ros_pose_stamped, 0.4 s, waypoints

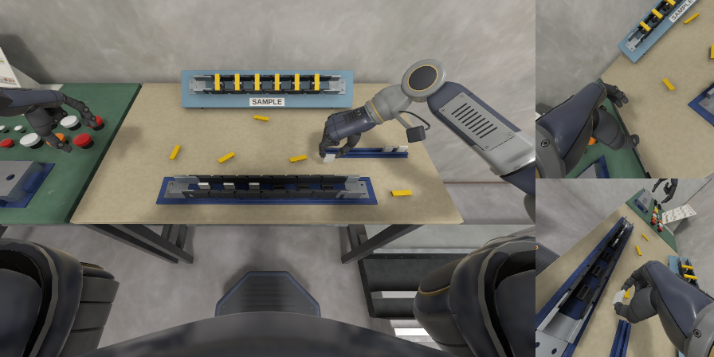R 447 -169 941, 0 7 -100, 0 100 7, 13, tips 15 27 124, 15 66 125, 7 45 63, -10 41 57, -22 41 51. L 433 436 1032, 0 0 -100, -98 17 0, 64, tips 15 -7 125, 24 -86 126, 6 -86 126, -10 -40 66, -21 -40 59. Base. Head 0 58. Camera 102 1 1371, 53 0 -85, 0 -100 0
right_pose: {position: {x: 0.4471, y: -0.1694, z: 0.9414}, orientation: {x: 0.000, y: -0.999, z: -0.035, w: 0.001}}
right_gripper: {position: 0.0127}
right_thumb: {thumb_x: 0.0151, thumb_y: 0.0275, thumb_z: 0.1239}
right_index: {index_x: 0.0155, index_y: 0.0655, index_z: 0.1252}
right_middle: {middle_x: 0.0067, middle_y: 0.0448, middle_z: 0.0628}
right_ring: {ring_x: -0.0099, ring_y: 0.0410, ring_z: 0.0568}
right_little: {little_x: -0.0215, little_y: 0.0411, little_z: 0.0514}
left_pose: {position: {x: 0.4326, y: 0.4364, z: 1.0320}, orientation: {x: -0.643, y: 0.766, z: 0.001, w: 0.000}}
left_gripper: {position: 0.0641}
left_thumb: {thumb_x: 0.0149, thumb_y: -0.0073, thumb_z: 0.1245}
left_index: {index_x: 0.0238, index_y: -0.0864, index_z: 0.1255}
left_middle: {middle_x: 0.0062, middle_y: -0.0864, middle_z: 0.1258}
left_ring: {ring_x: -0.0097, ring_y: -0.0403, ring_z: 0.0659}
left_little: {little_x: -0.0215, little_y: -0.0395, little_z: 0.0594}
base: {forward: 0.0000, left: 0.0000, turn_left: 0.000}
head: {pan: 0.002, tilt: 1.013}

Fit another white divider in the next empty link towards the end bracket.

right_pose: {position: {x: 0.3996, y: -0.0682, z: 0.9389}, orientation: {x: 0.000, y: -0.998, z: -0.060, w: 0.002}}
right_gripper: {position: 0.0000}
right_thumb: {thumb_x: 0.0159, thumb_y: 0.0373, thumb_z: 0.1214}
right_index: {index_x: 0.0162, index_y: 0.0552, index_z: 0.1226}
right_middle: {middle_x: 0.0067, middle_y: 0.0449, middle_z: 0.0624}
right_ring: {ring_x: -0.0099, ring_y: 0.0430, ring_z: 0.0558}
right_little: {little_x: -0.0208, little_y: 0.0404, little_z: 0.0518}
left_pose: {position: {x: 0.4327, y: 0.4368, z: 1.0320}, orientation: {x: -0.643, y: 0.766, z: -0.001, w: 0.000}}
left_gripper: {position: 0.0644}
left_thumb: {thumb_x: 0.0149, thumb_y: -0.0075, thumb_z: 0.1245}
left_index: {index_x: 0.0238, index_y: -0.0866, index_z: 0.1255}
left_middle: {middle_x: 0.0061, middle_y: -0.0866, middle_z: 0.1259}
left_ring: {ring_x: -0.0097, ring_y: -0.0403, ring_z: 0.0660}
left_little: {little_x: -0.0213, little_y: -0.0395, little_z: 0.0594}
base: {forward: 0.0001, left: -0.0004, turn_left: 0.000}
head: {pan: -0.001, tilt: 1.010}
